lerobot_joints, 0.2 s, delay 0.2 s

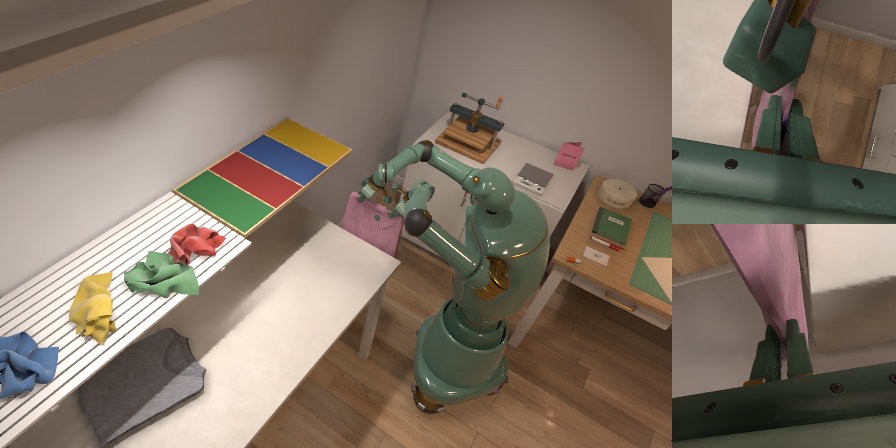R joints 107 38 -85 103 108 -118 -53, 598 -202 954, 39 -19 -90, 41 91 -1, 7. L joints 132 -7 -105 100 107 -75 108, 456 -138 957, 43 -20 -88, -41 -91 1, 8. Torso joints 214. Base. Camera 511 1330 2302, 9 -71 -70, -98 -20 8
{"right_j1.pos": 107.0, "right_j2.pos": 37.8, "right_j3.pos": -84.7, "right_j4.pos": 102.6, "right_j5.pos": 108.1, "right_j6.pos": -118.4, "right_j7.pos": -53.4, "right_grip.pos": 7, "left_j1.pos": 132.4, "left_j2.pos": -6.5, "left_j3.pos": -104.6, "left_j4.pos": 100.4, "left_j5.pos": 107.2, "left_j6.pos": -75.5, "left_j7.pos": 107.8, "left_grip.pos": 7, "t1.pos": 214.2, "forward.pos": 0.0, "left.pos": 0.0, "turn_left.pos": 0.0}

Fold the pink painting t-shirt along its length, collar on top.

{"right_j1.pos": 100.4, "right_j2.pos": 36.5, "right_j3.pos": -86.7, "right_j4.pos": 101.9, "right_j5.pos": 99.7, "right_j6.pos": -114.7, "right_j7.pos": -54.0, "right_grip.pos": 4, "left_j1.pos": 125.7, "left_j2.pos": -6.4, "left_j3.pos": -109.4, "left_j4.pos": 102.3, "left_j5.pos": 96.4, "left_j6.pos": -70.5, "left_j7.pos": 111.1, "left_grip.pos": 6, "t1.pos": 214.2, "forward.pos": 0.0, "left.pos": -0.1, "turn_left.pos": 0.0}
